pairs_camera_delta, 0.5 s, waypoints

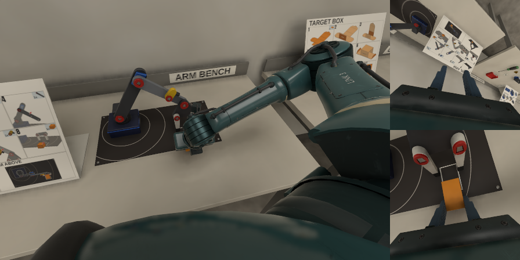R -15 48 617, -11 22 97, 97 -16 15, 39. L -446 -30 103, -26 18 95, -81 50 -31, 39. Base. Head -32 48. Camera 521, 0 -67 -74

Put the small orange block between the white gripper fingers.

R: position x=-5 y=-14 z=+12 rotation rx=+0.9 ry=-0.7 rz=-0.1 grip=-10 | L: position x=+0 y=+0 z=+0 | base forward=+0 left=+0 turn_left=+0.0 | head pan=+0.1 tilt=+0.0
